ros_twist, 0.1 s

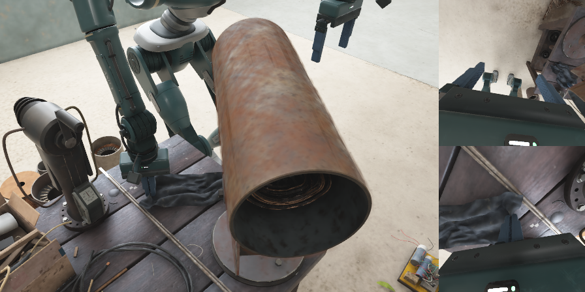R 390 -472 18, 0 0 -100, -56 -83 0, 2. L 547 -11 313, 0 0 -100, 0 -100 0, 110. Camera 920 -744 668, -54 53 -66, 69 73 2

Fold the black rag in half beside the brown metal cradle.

right_twist: {linear: {x: 0.007, y: 0.013, z: 0.071}, angular: {x: 0.00, y: 0.00, z: 0.00}}
right_gripper: {position: 0.000}
left_twist: {linear: {x: 0.000, y: 0.000, z: 0.000}, angular: {x: 0.00, y: 0.00, z: 0.00}}
left_gripper: {position: 0.110}
